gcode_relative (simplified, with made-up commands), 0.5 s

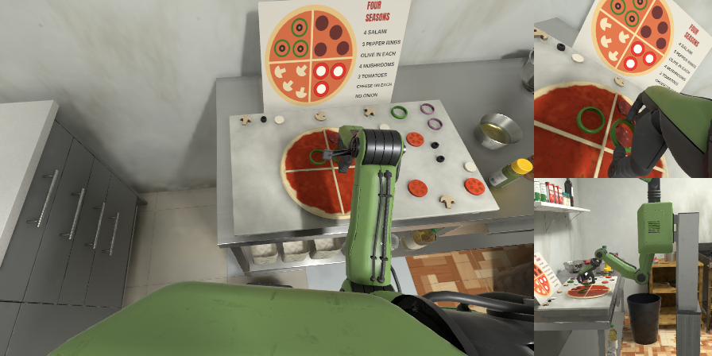R 498 -163 999, 0 0 -100, 100 -3 0, 27, tips 17 18 107, 16 77 108, 6 45 65, -10 42 58. Camera 114 4 1583, 47 3 -88, 7 -100 0

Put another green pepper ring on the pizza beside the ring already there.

G91 G1 X-5.8 Y25.6 Z-3.4 A0.0 B-0.1 C5.3 S12.0
